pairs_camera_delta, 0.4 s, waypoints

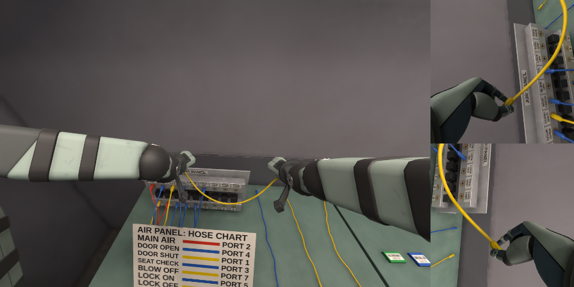R 226 113 499, 49 49 72, -44 -58 69, 2, tips 14 29 104, 14 51 105, 6 38 52, -9 37 47. L -121 92 531, -41 43 80, -62 51 -59, 2, tips 13 -30 105, 13 -52 105, 6 -38 53, -9 -36 47. Base. Camera 1598, 0 -82 -58

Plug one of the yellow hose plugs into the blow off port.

R: position x=-1 y=+0 z=+1 grip=-2 thumb thumb_x=+1 thumb_y=+10 thumb_z=-3 index index_x=+1 index_y=-10 index_z=-3 middle middle_x=+0 middle_y=+0 middle_z=+0 ring ring_x=+0 ring_y=+0 ring_z=+0 | L: position x=-1 y=+0 z=+1 rotation rx=+0.0 ry=+0.0 rz=-0.1 grip=-2 thumb thumb_x=+1 thumb_y=-11 thumb_z=-3 index index_x=+1 index_y=+10 index_z=-3 middle middle_x=+0 middle_y=+1 middle_z=+1 ring ring_x=+0 ring_y=+0 ring_z=+0 | base forward=-7 left=+77 turn_left=+0.0
